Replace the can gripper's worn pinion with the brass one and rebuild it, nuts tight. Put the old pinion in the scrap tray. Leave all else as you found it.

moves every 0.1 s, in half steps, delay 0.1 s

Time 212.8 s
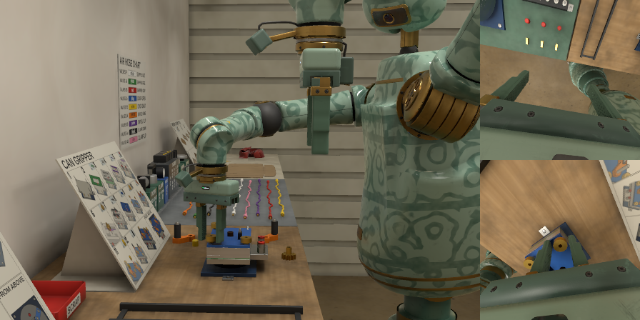C506 R486574525499600500413499550032e517511590 L526515431500600501508499600110e596442417

hold
R500500500498500499468
hold
hold
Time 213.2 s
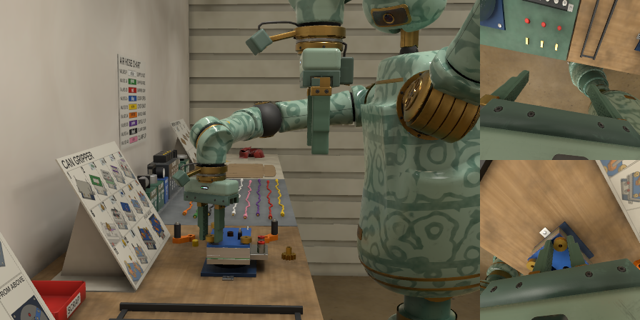C506 R486574525500600499414500551022e517511590 L526515430500600501508499600110e596442417

hold
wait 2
R501500498502454501500
R503500500502408501500
R501500498502394501500
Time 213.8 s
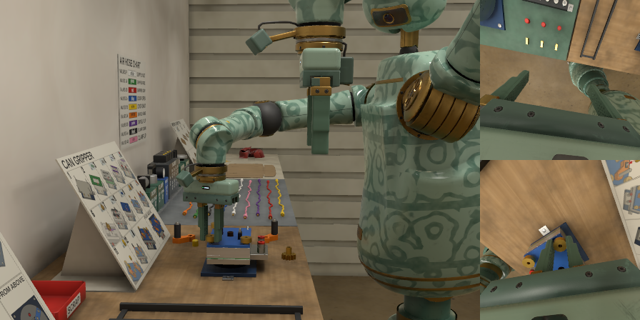C506 R486574525500600499402500519022e516509590 L526515431500600501508499600110e596442417

R501500498502394501500
R501500498502394501500
R501500498502394501500
R501500498500394503500
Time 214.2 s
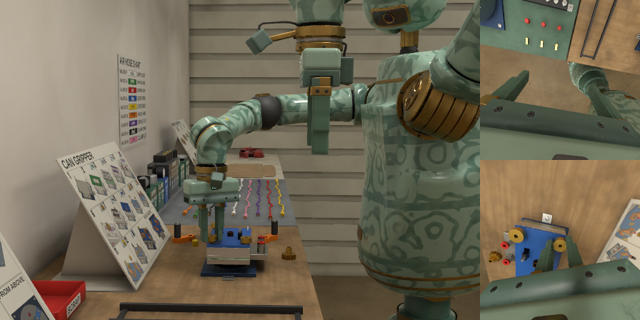C506 R486574525500600500419500442022e516505589 L526515431500600501508499600110e596442417

R501500498500394503500
R501500498500394503500
R501500498499394502500
R500500497500394500500
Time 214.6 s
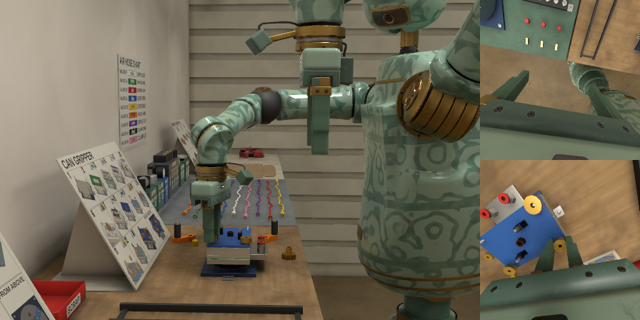C506 R486574525500600500486500401022e516502589 L526515431500600501508499600110e596442417

R500500497502394501500
R500500497499394502500
R500500497499394502500
R500500497500392503500
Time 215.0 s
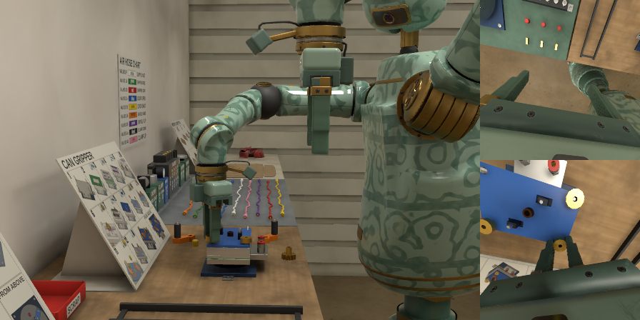C506 R486574525500600500562500421022e516498588 L526515431500600501508499600110e596442417

R500500497499392502500
R500500497499394502500
R501500496500394503500
R501500496500394503500
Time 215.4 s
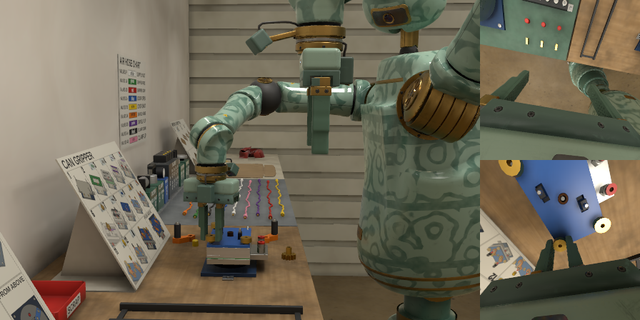C506 R486574526500600500600500491022e516496587 L526515431500600501508499600110e596442417

R501500496500394500500
R503500497500394500500
R503500497499392502500
R503500497500394500500
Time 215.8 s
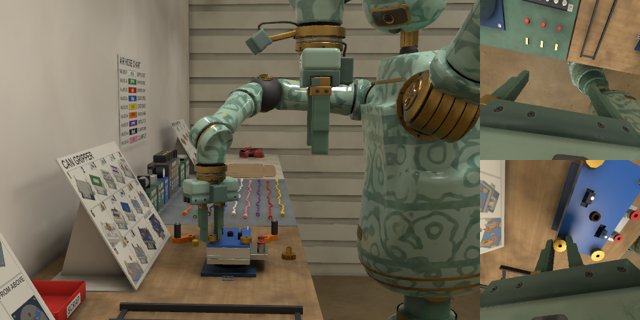C506 R486574526500600500575500566022e516494586 L526515431500600501508499600110e596442417

R503500497502394501500
R503500497500394503500
R503500497500392500500
R504500498500392500500
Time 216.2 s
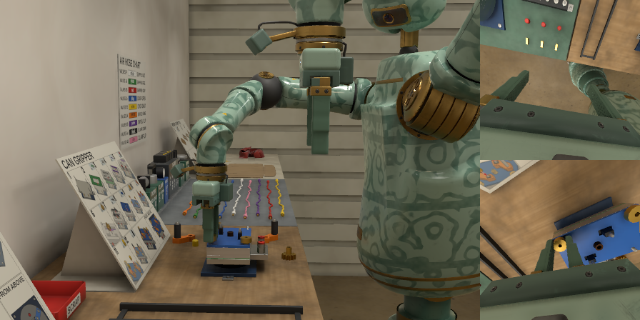C506 R486574525500600500504500600022e516493585 L526515431500600501508499600110e596442417

R504500498500402500515
R504500498500440500510
R501498498500478500500
hold
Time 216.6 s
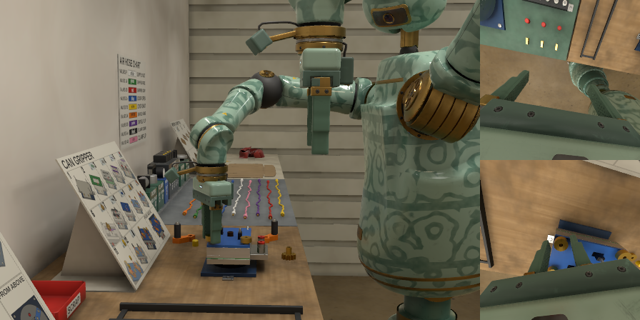C506 R486574525500600500457500590032e516492585 L526515430500600501508499600110e596442417

R500500503500508500500
R500500503500546500500
R502498501500586500500
R500498500500604500500
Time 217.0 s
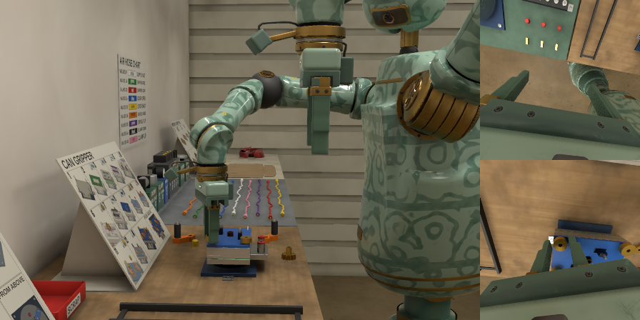C506 R486574525500600500490500599032e516492585 L526515431500600501508499600110e596442417

R500500500500606500500e499514504
R500500500500606500500
R502500501497606500500
R503500500497606500500
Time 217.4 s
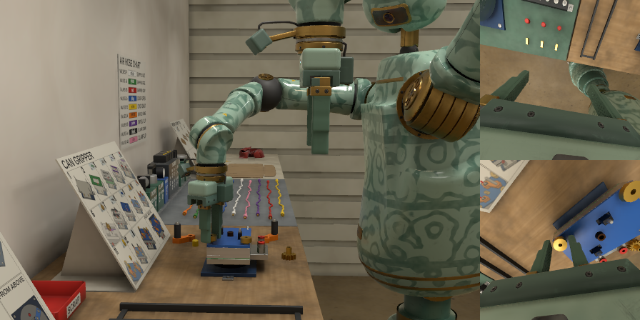C506 R486574525500600500565500576032e516495587 L526515430500600501508499600110e596442417

R500498500500606500500
R500498500500606500500
R501500498498606499500
R501500498498606499500
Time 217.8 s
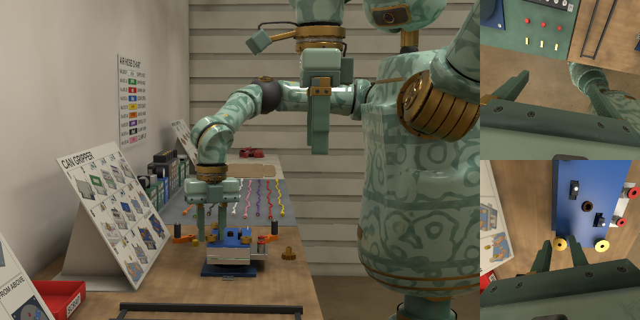C506 R486574525500600500600500505032e516496587 L526515430500600501508499600110e596442417

R502498501500606500500
R502498501500606500500
R501500498500606500500
R500500500500606500500
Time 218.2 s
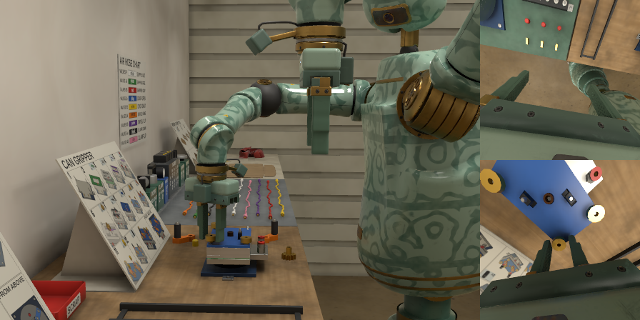C506 R486574525500600500572500431032e516498587 L526515431500600501508499600110e596442417

R500500500498606499500
R500498500498604499500
R503498500500604500500
R501500498500606500500
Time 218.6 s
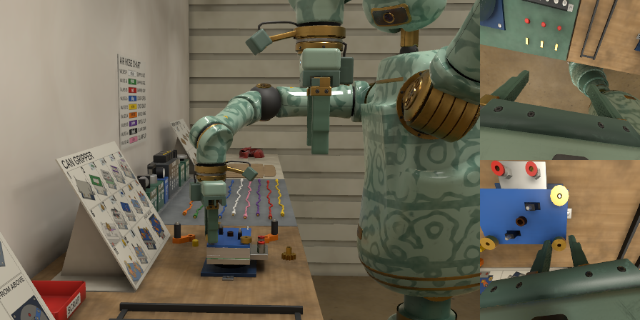C506 R486574525500600500500500400032e516501588 L526515431500600501508499600110e596442417

R501500498500606500500
R500500500500606500500
R500500500500606500500
R502500501498606499500
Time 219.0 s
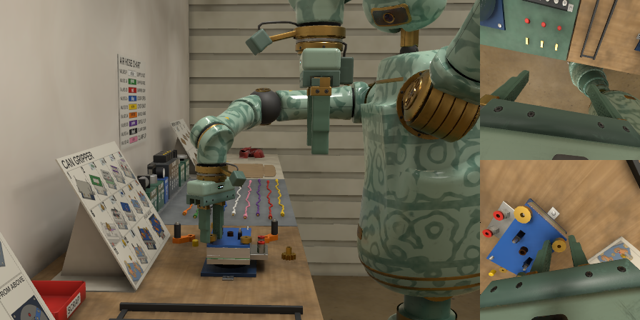C506 R486574524500600500428500431032e516504589 L526515431500600501508499600110e596442417

R502498501498606499500
R499500502500606500500e502524501
R499500502500606500500
R502500501498606499500
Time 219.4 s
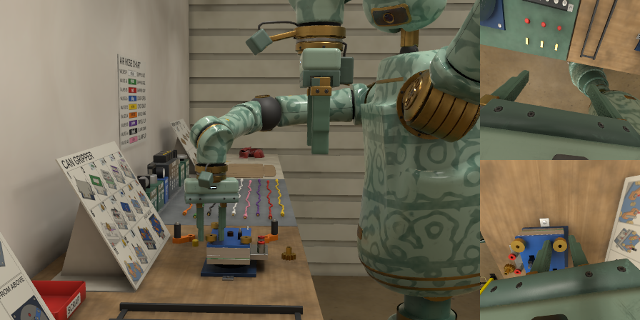C506 R486574525500600500400500505032e516509590 L526515430500600501508499600110e596442417

R502498501498598499500
R500500500500560500500
R501500498501522498500
hold
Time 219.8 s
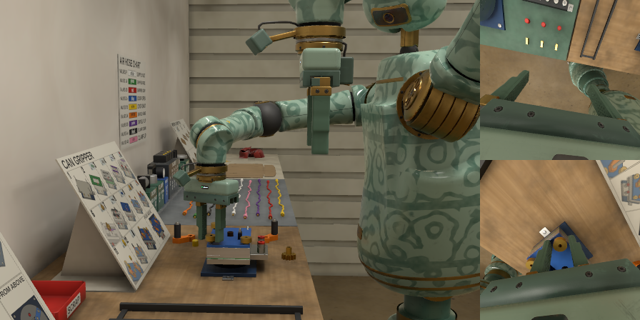C506 R486574525500600500414500551032e517511590 L526515431500600501508499600110e596442417

R500498500500498500468
hold
R502500501
hold
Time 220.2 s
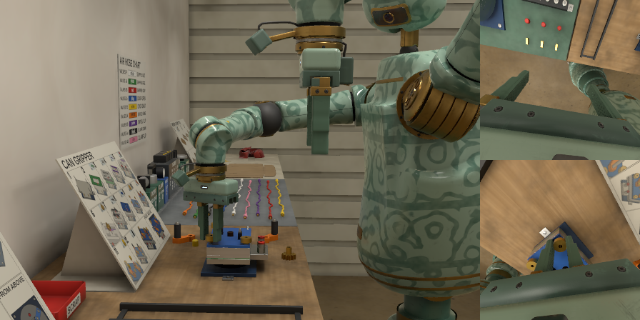C506 R486574525500600500413500550022e517511590 L526515430500600501508499600110e596442417

R503500500500500500500
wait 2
R503500500500456500500
R503500500500410500500
R503500500502394501500
R502500501502394501500
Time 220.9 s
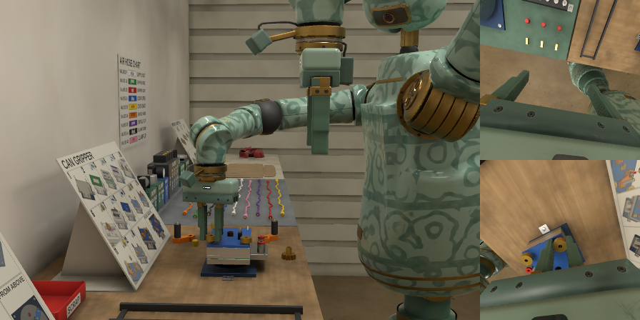C506 R486574524500600500400500509022e516508589 L526515431500600501508499600110e596442417

R502500501499394502500
R502500501500394503500
R500500500500394503500
R500500500502394501500
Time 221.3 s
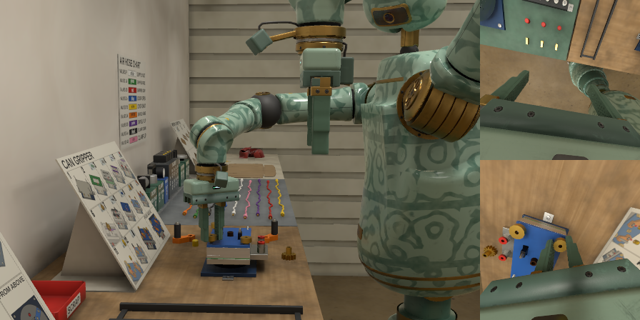C506 R486574525500600500425500434022e516504589 L526515431500600501508499600110e596442417

R500500500500394503500
R498500499499394502500
R498500499500394503500
R498500499500394503500
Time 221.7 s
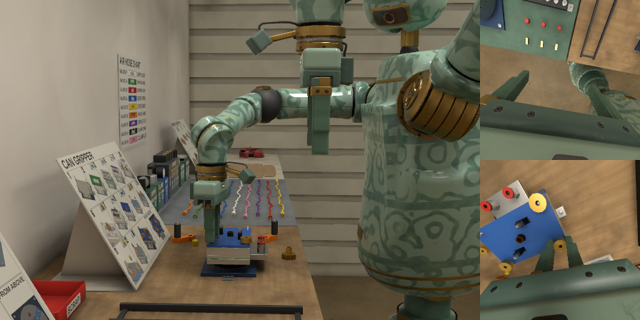C506 R486574525500600500496500400022e516500588 L526515431500600501508499600110e596442417

R498500499500394500500
R498500496499394502500
R498500496500394503500
R498500496500394503500
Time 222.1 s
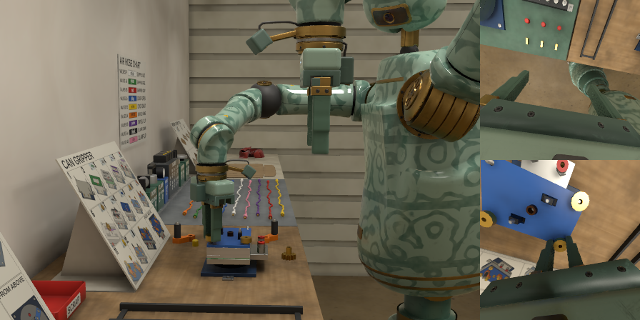C506 R486574526500600500569500428022e516497588 L526515431500600501508499600110e596442417

R500500494499392502500
R501500496499392502500
R501500496499394502500
R502500494500394503500
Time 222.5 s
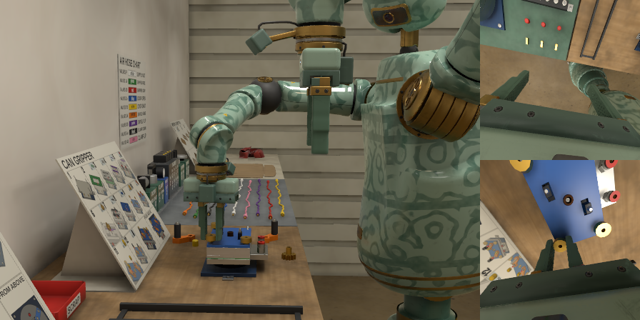C506 R486574526500600500600500501022e516495587 L526515431500600501508499600110e596442417

R502500494500392503500
R504500495500394500500
R504500495500394500500
R504500495500394500500
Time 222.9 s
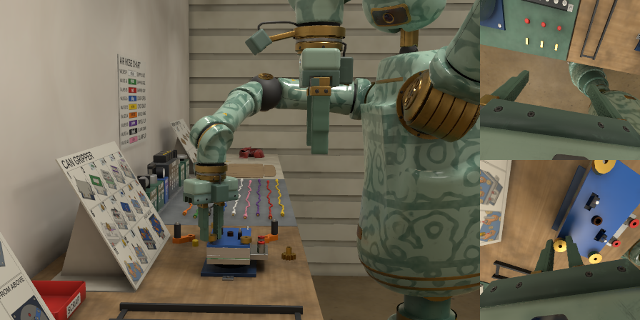C506 R486574526500600500568500573022e516493586 L526515431500600501508499600110e596442417

R505500497500392500500
R505500497500394500500
R505500497501394498500
R504498498501402498500
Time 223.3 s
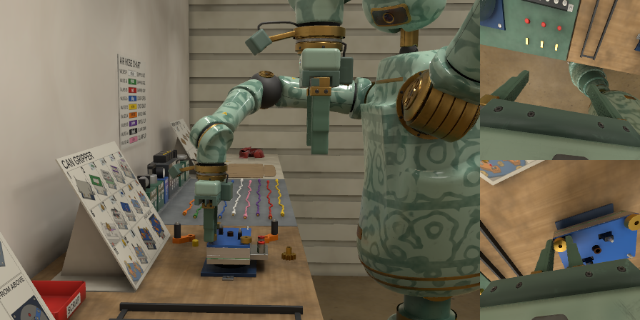C506 R485574525499600500494500600022e516492585 L526515430500600501508499600110e596442417

R506496500500438500500
R506494500500478500500
R506494500
hold
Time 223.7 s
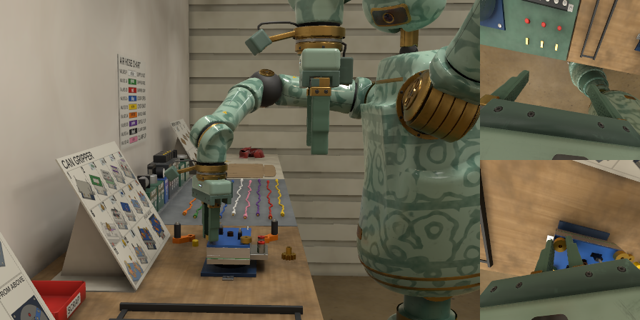C506 R486573525499600500457500590022e516491585 L526515430500600501508499600110e596442417

hold
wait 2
R504480501500506500500
R506462502500510500500
R508450515500520500500
